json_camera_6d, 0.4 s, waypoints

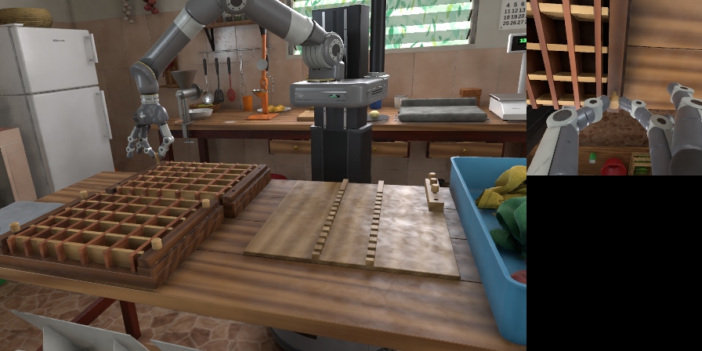R -382 -84 1362, 4 95 30, -95 -6 32, 12, tips 0 -19 175, 30 94 177, 0 16 178, -30 99 175. Base. Camera 418, -6 -95 -30
{"arm": {"position": [-0.382, -0.084, 1.362], "rotation": [-0.323, 0.295, -0.899, -0.945, -0.056, 0.321], "gripper": 0.012, "thumb": [0.000, -0.019, 0.175], "index": [0.030, 0.094, 0.177], "middle": [0.000, 0.016, 0.178], "ring": [-0.030, 0.099, 0.175]}, "base": [0.000, 0.000, 0.000]}

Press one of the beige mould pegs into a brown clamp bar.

{"arm": {"position": [-0.382, -0.075, 1.362], "rotation": [-0.323, 0.294, -0.900, -0.945, -0.056, 0.321], "gripper": 0.000, "thumb": [0.000, 0.003, 0.165], "index": [0.030, 0.094, 0.177], "middle": [0.000, -0.019, 0.159], "ring": [-0.030, 0.100, 0.175]}, "base": [0.000, 0.000, 0.000]}
